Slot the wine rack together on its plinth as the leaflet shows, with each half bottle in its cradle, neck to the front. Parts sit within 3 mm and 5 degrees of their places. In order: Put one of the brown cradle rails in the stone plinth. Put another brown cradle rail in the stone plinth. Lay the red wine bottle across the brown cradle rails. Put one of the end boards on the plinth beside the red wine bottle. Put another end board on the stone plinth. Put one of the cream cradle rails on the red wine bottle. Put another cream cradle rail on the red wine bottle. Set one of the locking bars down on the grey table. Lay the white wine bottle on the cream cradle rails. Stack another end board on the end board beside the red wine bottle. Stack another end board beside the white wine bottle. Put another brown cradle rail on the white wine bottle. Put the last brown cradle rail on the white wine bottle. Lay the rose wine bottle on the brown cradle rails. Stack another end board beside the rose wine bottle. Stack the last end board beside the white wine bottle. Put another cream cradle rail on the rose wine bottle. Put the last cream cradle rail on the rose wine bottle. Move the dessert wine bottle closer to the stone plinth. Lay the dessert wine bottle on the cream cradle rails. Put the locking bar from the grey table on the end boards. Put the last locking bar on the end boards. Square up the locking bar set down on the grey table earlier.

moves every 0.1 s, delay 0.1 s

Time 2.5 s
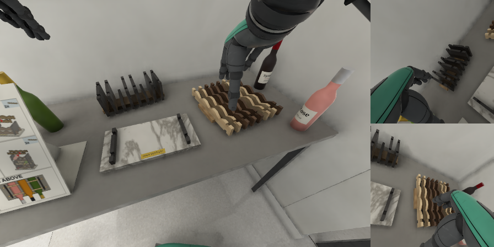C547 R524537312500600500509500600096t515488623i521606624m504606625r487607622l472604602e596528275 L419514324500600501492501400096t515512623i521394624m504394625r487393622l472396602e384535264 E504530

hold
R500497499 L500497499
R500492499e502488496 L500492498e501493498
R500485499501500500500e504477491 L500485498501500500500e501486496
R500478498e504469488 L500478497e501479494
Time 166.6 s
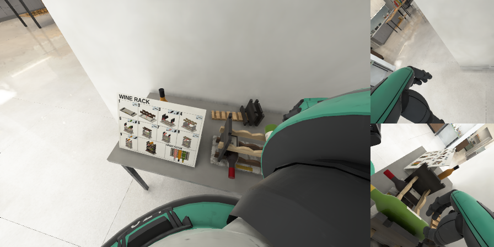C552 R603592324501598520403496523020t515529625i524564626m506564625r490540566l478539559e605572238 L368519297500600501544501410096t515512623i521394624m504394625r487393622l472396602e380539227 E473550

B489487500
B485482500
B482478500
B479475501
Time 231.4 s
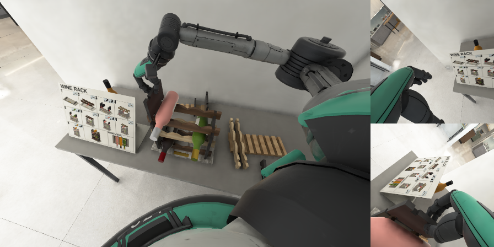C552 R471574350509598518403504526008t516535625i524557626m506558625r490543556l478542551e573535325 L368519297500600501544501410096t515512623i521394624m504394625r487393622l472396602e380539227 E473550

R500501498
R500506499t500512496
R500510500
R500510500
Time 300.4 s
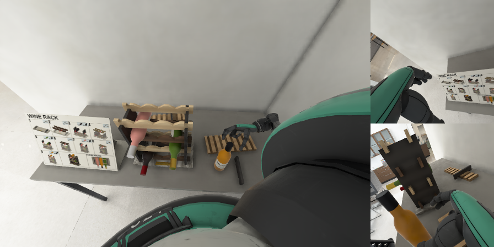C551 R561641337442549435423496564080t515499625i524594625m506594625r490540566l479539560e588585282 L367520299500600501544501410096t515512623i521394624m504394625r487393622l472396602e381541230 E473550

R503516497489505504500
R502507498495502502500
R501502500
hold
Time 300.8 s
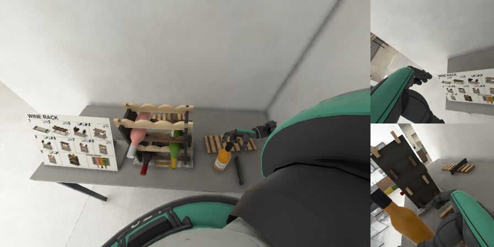C551 R562647336436537433428500569080t515499625i524594625m506594625r490540566l479539560e583583292 L367520299500600501544501410096t515512623i521394624m504394625r487393622l472396602e381541230 E473550

hold
hold
hold
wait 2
R500500501
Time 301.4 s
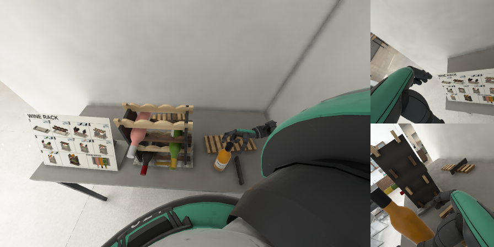C551 R562647336436538433427500569080t515499625i524594625m506594625r490540566l479539560e583583293 L367520299500600501544501410096t515512623i521394624m504394625r487393622l472396602e381541230 E473550

hold
R500500500
hold
R499501499
R494504492
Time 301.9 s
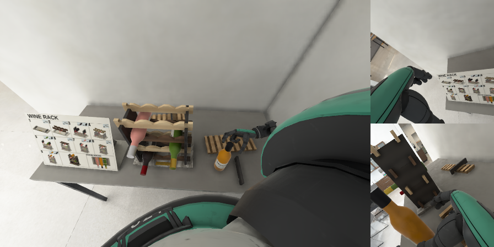C551 R562647336436538433427500569080t515499625i524594625m506594625r490540566l479539560e582583294 L367520299500600501544501410096t515512623i521394624m504394625r487393622l472396602e381541230 E473550

R487507484499501499500
R485508480
R486507482
R486508484
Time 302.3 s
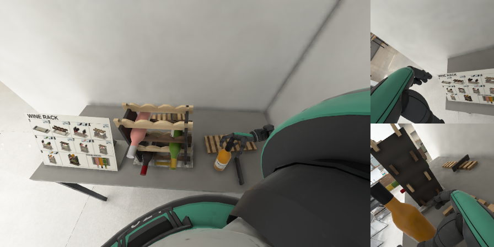C551 R558649331436538433428501569080t515499625i524594625m506594625r490540566l479539560e584588283 L367520299500600501544500410096t515512623i521394624m504394625r487393622l472396602e381541230 E473550

R486509485
R487508486
R488507487
R492504492
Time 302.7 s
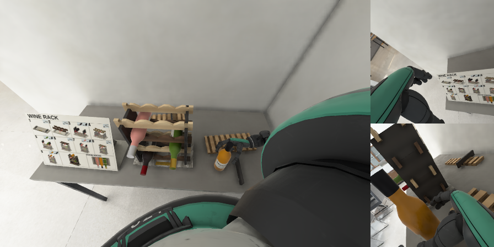C551 R552653325436538433428501569080t515499625i524594625m506594625r490540566l479539560e583591275 L367520299500600501544501410096t515512623i521394624m504394625r487393622l472396602e381541230 E473550

hold
hold
Rt500502500i500497500m500497500
Rt500504500i500495500m500495500
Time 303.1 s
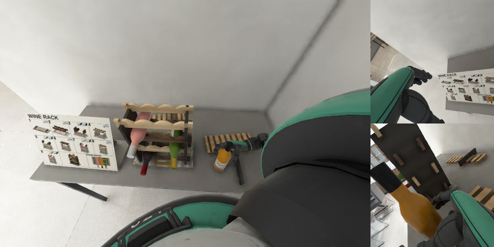C551 R550654323436538433428501570080t515499625i524594625m506594625r490540566l479539560e583592273 L367520299500600501544501410096t515512623i521394624m504394625r487393622l472396602e381541230 E473550

Ri500495500m500495500
Rt500504500i500495500m500495500
Rt500503500i500495500m500495500
Rt500503500i500495500m500495500
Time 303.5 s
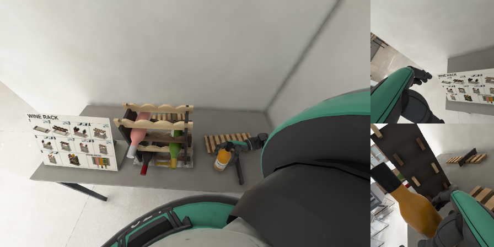C551 R550654323436538433428501570068t515504625i524587625m506587625r490540566l479539560e583592273 L367520299500600501544501410096t515512623i521394624m504394625r487393622l472396602e381541230 E473550

Rt500503500i500495500m500495500
Rt500504500i500495500m500495500
Ri500495500m500495500
Rt500504500i500495500m500495500
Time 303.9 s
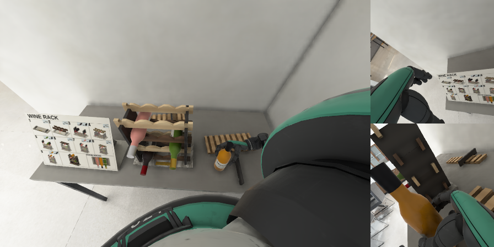C551 R550654323436538433428501570058t515508625i524581625m506581625r490540566l479539560e583592273 L367520299500600501544501410096t515512623i521394624m504394625r487393622l472396602e381541230 E473550

Rt500504500i500501500m500501500
Rt500499500i500501500m500501500
Rt500511499i499493499m500493498r500501499l500500499
Rt501525496i499486498m500486497r500500497l500500497
Rt502534492i499481497m500482495l501500497
Rr500500497
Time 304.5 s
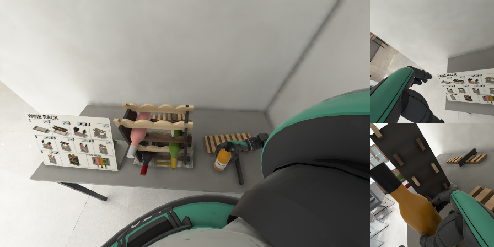C551 R550654323436538433428501570053t515512624i523580625m506580625r490540565l479539559e583592273 L367520299500600501544501410096t515512623i521394624m504394625r487393622l472396602e381541230 E473550

R501499499t503534492i498480497m499481495r500500497l501501497
R500497499r500500497
R500497500i498480496r500500497l500500498
R500496500t504535491r500500497l500500498
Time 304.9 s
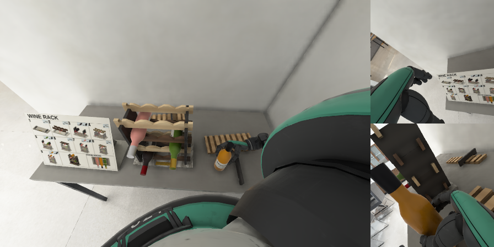C551 R550654323436538433428501570051t514513624i523579626m506579625r490540561l479540555e583592273 L367520299500600501544501410096t515512623i521394624m504394625r487393622l472396602e381541230 E473550

R501494500
R500491500
R500488500r499501498l500501498
R500485500
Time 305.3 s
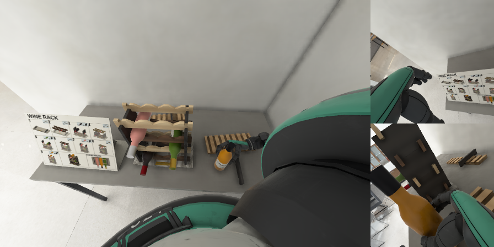C551 R550652323436538433428501570051t513512624i523578625m505578625r491540558l479540553e584592271 L367520299500600501544501410096t515512623i521394624m504394625r487393622l472396602e381541230 E473550

R501482500
R500482501t507536491r500502499l500501499
R500486500
R500491500
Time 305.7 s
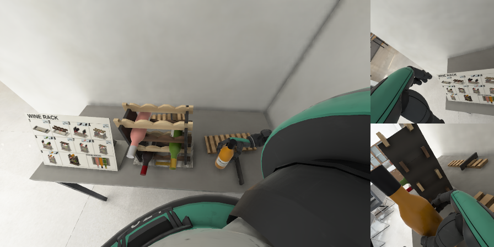C551 R550646323436538433428501570051t513512624i523578625m505578625r490541556l478541551e586592267 L367520299500600501544501410096t515512623i521394624m504394625r487393622l472396602e381541230 E473550

hold
hold
hold
R493483501505498498500
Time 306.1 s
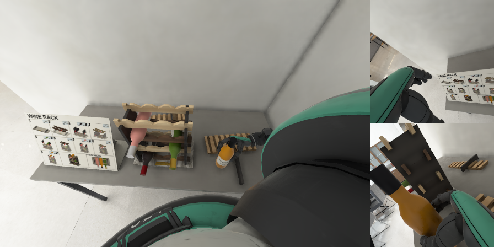C551 R550644323436538433428501570051t514512624i523578625m505578625r490542556l478541551e586591266 L367520299500600501544501410096t515512623i521394624m504394625r487393622l472396602e381541230 E473550

R485465503511497496500
R480452503515496495500e514493479
R478447502516495494500
R477444503516495494500
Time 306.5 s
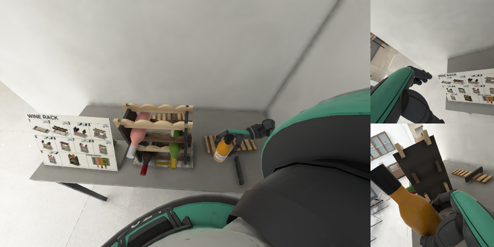C551 R544630324442552438425495566051t514512624i523578625m505578625r490542556l478541551e590590260 L367520299500600501544500410096t515512623i521394624m504394625r487393622l472396602e381541230 E473550

R477444504516495494500
R477445504516495494500
R477445504516495495500
R477445503517495495500
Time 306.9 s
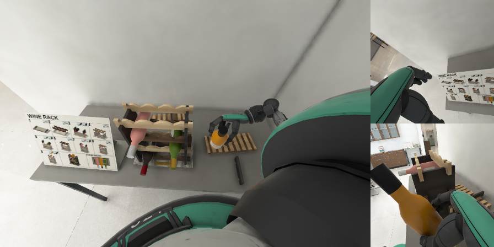C551 R535608326452571448419488558051t515512624i523578625m505578625r490542556l478541551e594587257 L367520299500600501544500410096t515512623i521394624m504394625r487393622l472396602e381541230 E473550

R476445503517495494500
R476445503516495494500
R477445503516495494500
R477445503517495494500
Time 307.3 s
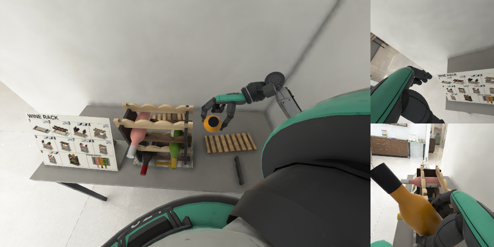C551 R525586328463586464414483548051t515512625i523578625m505578625r490542556l478541551e597584265 L367520299500600501544501410096t515512623i521394624m504394625r487393622l472396602e381541230 E473550

R476447503517495494500
R474453503517495494500
R471460503517495494500
R468471504517495495500
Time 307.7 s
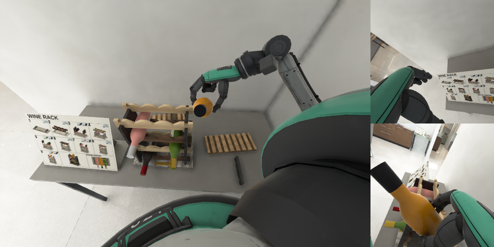C551 R515567329474595484409481536051t516512625i523578625m505577625r490542556l478541551e600575282 L367520299500600501544501410096t515512623i521394624m504394625r487393622l472396602e381541230 E473550

R465481505517495495500
R461494506518495494500
R458505507518496494500t502537491m500484496r500501500e482485532
R455516507517495495500e470503528
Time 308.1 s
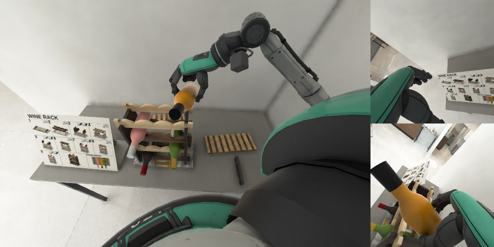C551 R500562332485599506404484524051t517512625i523578625m505577625r490542556l478541551e599561298 L367520299500600501544501410096t515512623i521394624m504394625r487393622l472396602e381541230 E473550

R452523507517495495500e460516524
R451528506517495494500
R453527505517495495500t500536491m500484495
R462522503514495496500
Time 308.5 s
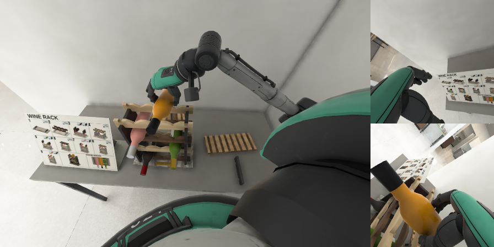C551 R481572336492596528402488514051t517512625i523578625m506577625r490543556l478541551e585566309 L367520299500600501544500410096t515512623i521394624m504394625r487393622l472396602e381541230 E473550

R472516502511496497500
R485508501
R494501500503499500500
hold
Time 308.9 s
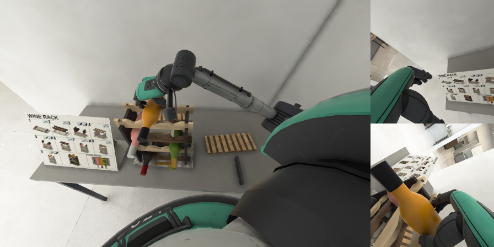C551 R471578338495592540401490509051t517512625i524578625m506577625r490543556l478541551e574570312 L367520299500600501544500410096t515512623i521394624m504394625r487393622l472396602e381541230 E473550

hold
R500502498500498501500
R499506497501496501500
R500509497501496501500
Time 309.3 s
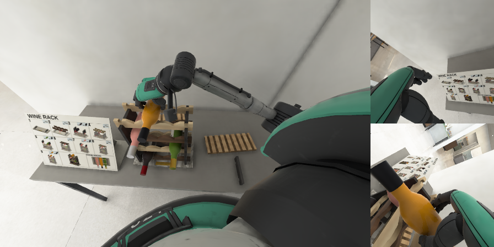C551 R471579338493591540401490507051t517512625i524578625m506577625r490543556l478541551e574570311 L367520299500600501544500410096t515512623i521394624m504394625r487393622l472396602e381541230 E473550

R500508498t499536491i499482497
R500505499
R500503499
hold
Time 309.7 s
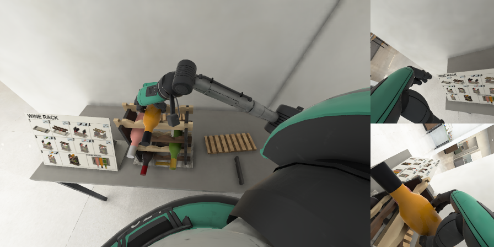C551 R471583338491591541401489504051t516512625i524578626m506578625r490543556l478541551e576571310 L367520299500600501544500410096t515512623i521394624m504394625r487393622l472396602e381541230 E473550

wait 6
R500499499t500519498i499491499m500491498
Rt500501500i500499500m500499500
Rt500499500i500501500m500501500
Rt500499500i500502500m500502500
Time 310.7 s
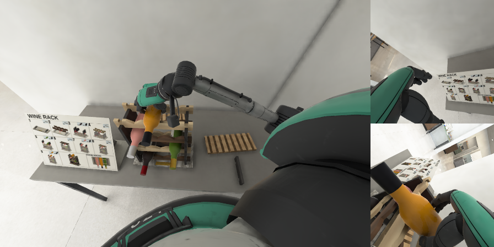C551 R471583338491591541401489504054t515510625i525579626m507579626r490543556l478541551e576572310 L367520299500600501544501410096t515512623i521394624m504394625r487393622l472396602e381541230 E473550

R501500499t500499500i500502500m500502500
Rt500498500i500502500m500503500
Rt500495500i500507500m500507500r500498503l500500502
Rt500494500i499509500m500509500r500497504l500499503
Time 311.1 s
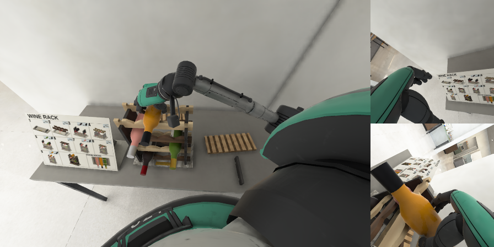C551 R471583337491591541401489504059t515508625i525582626m507582626r490543556l478541551e577572310 L367520299500600501544501410096t515512623i521394624m504394625r487393622l472396602e381541230 E473550

Rt500497500i499506500r500498506l501498506
Rl500499503
R501492500
R503479500r500500502l500500502
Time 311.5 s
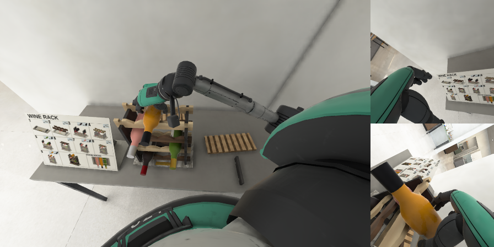C551 R471583337491591541401489504071t515504625i524589626m507590626r490540562l478540556e577572310 L367520299500600501544501410096t515512623i521394624m504394625r487393622l472396602e381541230 E473550

R504469500r500500502
R506466500t500501500r500500502
R515470501499500500500t500504500i500496500m500494500r500500502l501499502
R530480503497500499500t500510500i500491500m500489500
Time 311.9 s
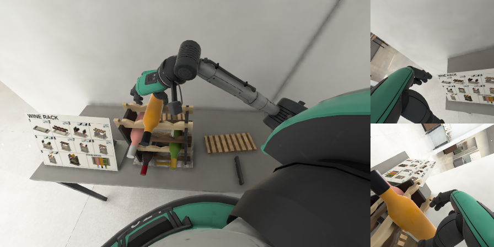C551 R473571337491591541401489504070t515504625i524589626m507590626r490540565l478540558e575568313 L367520299500600501544501410096t515512623i521394624m504394625r487393622l472396602e381541230 E473550

R545490506496500499500t500511500i500490500m500488500
R554496507496500499500t500510500i500490500m500487500
R554499507496500499500t500510500i500488500m500487500
R548499506496500499500t499509500i500487500m500489500e548469471
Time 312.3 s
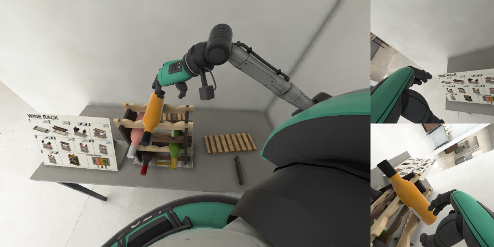C551 R492567339492593537401490504044t516516625i524576626m507573626r490540566l479539559e591560308 L367520299501600501544501410096t515512623i521394624m504394625r487393622l472396602e381541230 E473550

R541500505496500499500t499510499i500493499e536476472
R539502504496500499500t500501499i500497499m500497499e523500470
R541505503496500499500t501510497i499493498m499494497r500500499l500501499e512523468
R544510502496500499500t500501500i500498500m500499499r499500500l500501500
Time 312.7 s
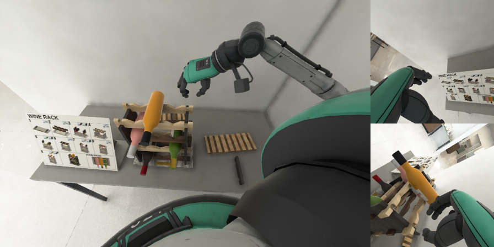C551 R509568341493594532401491505025t515525624i524566625m506564625r490540566l479539559e606553296 L367520299501600501544501410096t515512623i521394624m504394625r487393622l472396602e381541230 E473550

R547519499495500498500t500502501m500501501r500500501l500500501
R548527496495500498500t500500501r500500501
R544535493494500498500t501509498i500495499m500496499r500500499l500500499
R538541490494500498500t500500501i500501500m500501500r500500499l500500499
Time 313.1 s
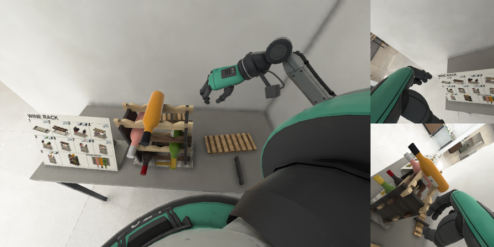C551 R528576340494596526400492505020t515529624i524564625m506564625r490540566l479539560e607568279 L367520299500600501544501410096t515512623i521394624m504394625r487393622l472396602e380541230 E473550

R531546487495500498500t499499501i500501501m500501500l501500500
R527548486495500498500t499497501r500500501l500500501
R526549485495500498500m500501500
R525549485495500498500
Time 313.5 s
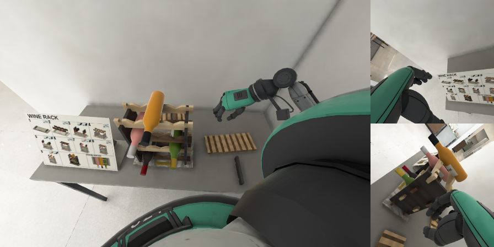C551 R541595335495598519400494506019t515530624i524564626m506564625r490540566l479539559e605576261 L367520299500600501544501410096t515512623i521394624m504394625r487393622l472396602e381541230 E473550

R525548485496499498500
R525548485496499499500
R525548485496500499500
R524548485495500499500
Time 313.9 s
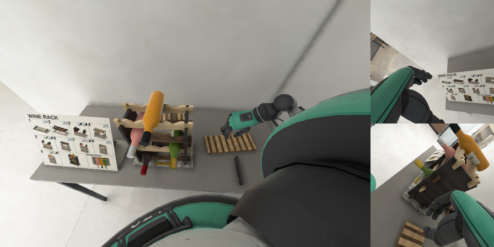C551 R552615329497599513400496505020t515530624i524564626m506564625r490540566l478539560e603578248 L367520299500600501544501410096t515512623i521394624m504394625r487393622l472396602e381541230 E473550

R524548486495500499500
R524547486496500499500
R524547485496500499500
R524547485496500498500
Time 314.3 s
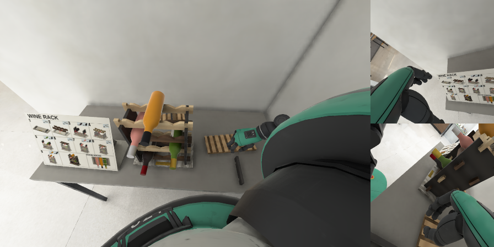C551 R562635322498600507400498506020t515530624i524564626m506564625r490540566l478539560e601579241 L367520299500600501544501410096t515512623i521394624m504394625r487393622l472396602e381541230 E473550

R524546486496500498500
R523543487496500499500
R518534490
R512524493498500499500
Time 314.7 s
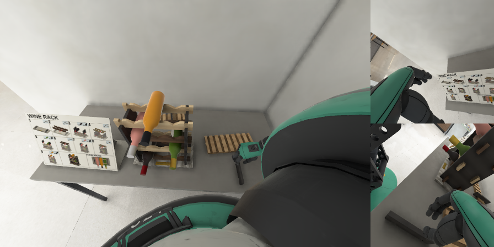C551 R572654316499600501400499506020t515530624i524564626m506564625r490540566l478539560e599580240 L367520299500600501544501410096t515512623i521394624m504394625r487393622l472396602e381541230 E473550

R506512496
hold
hold
R500499500
hold
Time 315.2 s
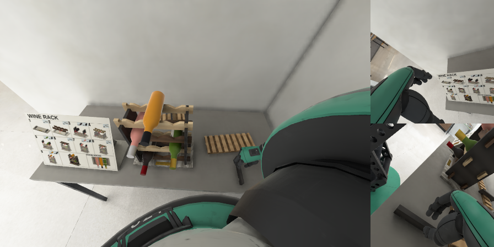C551 R574659315500600500400500506020t515530624i524564626m506564625r490540566l478539560e598581241 L367520299500600501544501410096t515512623i521394624m504394625r487393622l472396602e381541230 E473550

hold
R500500501
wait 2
R498507499
R497514498500501500500
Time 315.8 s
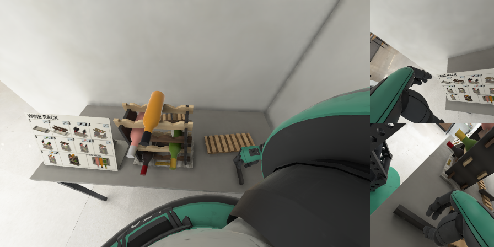C551 R574659315500600500400500506020t515530624i524564626m506564625r490540566l478539560e598581241 L367520299500600501544501410096t515512623i521394624m504394625r487393622l472396602e381541230 E473550

R498518499
R499517500
R500514500
R500510500
